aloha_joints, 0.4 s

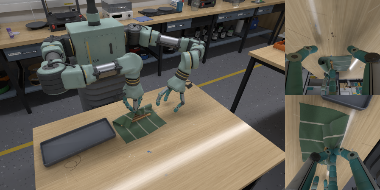R joints 95 11 -90 101 -120 109 68, 438 26 61, 0 0 -100, -97 23 0, 3, tips 0 -6 148, 8 6 146, -9 7 148. L joints 75 54 -69 110 -110 97 53, 462 194 44, -1 -42 -91, 88 43 -21, 89, tips 0 53 147, 45 -26 147, -46 -26 147. Torso joints 287. Base. Camera 1013 -231 628, -70 37 -61, 47 88 0
[1.308, 0.941, -1.206, 1.915, -1.921, 1.692, 0.925, 0.63, 0.000, 0.053, 0.147, 0.045, -0.026, 0.147, -0.046, -0.026, 0.147, 1.667, 0.186, -1.571, 1.755, -2.090, 1.905, 1.185, 0.02, 0.000, -0.006, 0.148, 0.008, 0.006, 0.146, -0.009, 0.007, 0.148, 0.287, 0.000, 0.000, 0.000]

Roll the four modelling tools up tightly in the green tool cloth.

[1.308, 0.941, -1.206, 1.915, -1.921, 1.692, 0.925, 0.63, 0.000, 0.053, 0.147, 0.045, -0.026, 0.147, -0.046, -0.026, 0.147, 1.661, 0.182, -1.579, 1.705, -2.081, 1.896, 1.143, 0.00, 0.000, 0.001, 0.145, 0.003, 0.002, 0.144, -0.002, 0.001, 0.144, 0.287, 0.000, 0.000, 0.000]
